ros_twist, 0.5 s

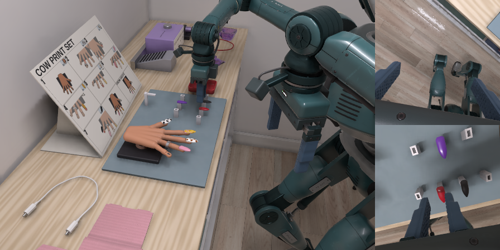R 409 -253 90, 0 0 -100, -45 -89 0, 24. L 367 219 277, 0 0 -100, 0 -100 0, 110. Base. Camera 635 644 666, -16 -78 -60, -98 19 1

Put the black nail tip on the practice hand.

right_twist: {linear: {x: -0.040, y: -0.081, z: -0.034}, angular: {x: 0.00, y: 0.00, z: 0.10}}
right_gripper: {position: 0.024}
left_twist: {linear: {x: 0.000, y: 0.000, z: 0.000}, angular: {x: 0.00, y: 0.00, z: 0.00}}
left_gripper: {position: 0.110}
cmd_vel: {linear: {x: 0.000, y: 0.000}, angular: {z: 0.000}}
